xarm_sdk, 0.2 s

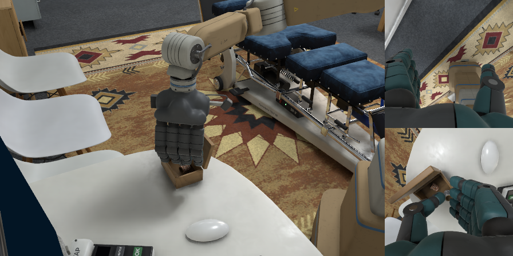R 450 -700 856, 14 4 -99, 98 17 14, 10, tips 0 -23 180, 43 13 183, 14 13 183, -14 13 184, -43 13 183. L 654 241 887, 0 0 -100, 0 -100 0, 156, tips 0 97 180, 43 -93 183, 14 -93 183, -14 -93 183, -43 -93 183. Camera 1085 -457 1450, -75 -26 -60, -33 94 1
right.set_servo_cartesian([450.4, -700.1, 855.7, 171.9, -0.7, 99.9])
right.set_gripper_position(53)
right.move_thumb(0.0, -22.5, 180.3)
right.move_index(42.7, 12.9, 183.5)
right.move_middle(14.2, 12.9, 183.5)
right.move_ring(-14.2, 13.0, 183.5)
right.move_little(-42.7, 12.9, 183.5)
left.set_servo_cartesian([653.7, 240.8, 887.4, -179.9, 0.1, 0.0])
left.set_gripper_position(850)
left.move_thumb(0.0, 96.6, 180.2)
left.move_index(42.7, -93.4, 183.4)
left.move_middle(14.2, -93.4, 183.4)
left.move_ring(-14.2, -93.4, 183.4)
left.move_little(-42.7, -93.4, 183.4)

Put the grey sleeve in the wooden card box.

right.set_servo_cartesian([445.1, -706.3, 848.3, 172.0, -0.1, 98.9])
right.set_gripper_position(0)
right.move_thumb(0.0, -12.2, 176.6)
right.move_index(42.7, 8.8, 181.8)
right.move_middle(14.2, 8.8, 181.8)
right.move_ring(-14.2, 8.9, 181.8)
right.move_little(-42.7, 8.8, 181.8)
left.set_servo_cartesian([653.9, 240.8, 887.4, -179.9, 0.1, 0.0])
